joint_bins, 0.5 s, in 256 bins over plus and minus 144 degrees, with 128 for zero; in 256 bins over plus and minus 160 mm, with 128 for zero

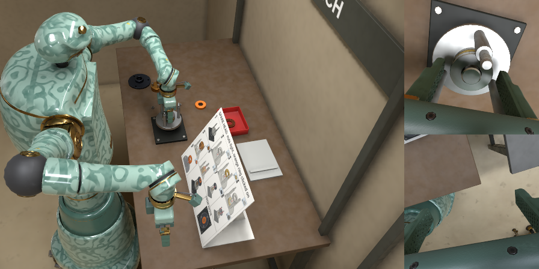R joints 12 129 -17 115 147 -82 33, 330 -465 319, 1 0 -100, 0 -100 0, 110. L joints 78 46 -93 119 103 -100 110, 380 178 100, 0 0 -100, 9 -100 0, 69. Torso joints 393. Base. Camera 322 -1011 1290, 12 66 -74, 99 -12 5

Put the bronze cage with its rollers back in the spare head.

128 128 128 128 128 128 128 255 137 129 129 131 140 123 132 160 128 128 128 128
